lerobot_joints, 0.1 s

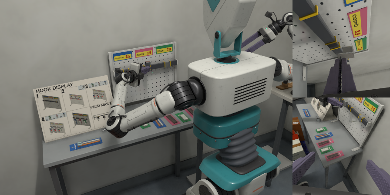R joints -37 70 95 125 -50 96 -15, 288 -336 397, 53 57 -63, 76 -65 4, 128. L joints 44 43 -35 98 -76 37 40, 606 85 287, 52 -85 -11, -6 -17 98, 4. Torso joints 305. Base. Camera -649 733 804, 80 -40 -45, -47 -88 -6
{"right_j1.pos": -37.1, "right_j2.pos": 69.6, "right_j3.pos": 95.5, "right_j4.pos": 124.6, "right_j5.pos": -49.7, "right_j6.pos": 95.5, "right_j7.pos": -15.1, "right_grip.pos": 100, "left_j1.pos": 43.6, "left_j2.pos": 42.9, "left_j3.pos": -35.0, "left_j4.pos": 97.9, "left_j5.pos": -76.0, "left_j6.pos": 36.9, "left_j7.pos": 39.9, "left_grip.pos": 3, "t1.pos": 304.8, "forward.pos": 0.0, "left.pos": 0.0, "turn_left.pos": 0.0}

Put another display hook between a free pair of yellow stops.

{"right_j1.pos": -37.0, "right_j2.pos": 69.6, "right_j3.pos": 95.5, "right_j4.pos": 124.6, "right_j5.pos": -49.6, "right_j6.pos": 95.6, "right_j7.pos": -15.1, "right_grip.pos": 100, "left_j1.pos": 47.1, "left_j2.pos": 40.9, "left_j3.pos": -39.2, "left_j4.pos": 96.1, "left_j5.pos": -81.7, "left_j6.pos": 32.9, "left_j7.pos": 50.9, "left_grip.pos": 0, "t1.pos": 304.7, "forward.pos": 0.0, "left.pos": 0.0, "turn_left.pos": 0.0}
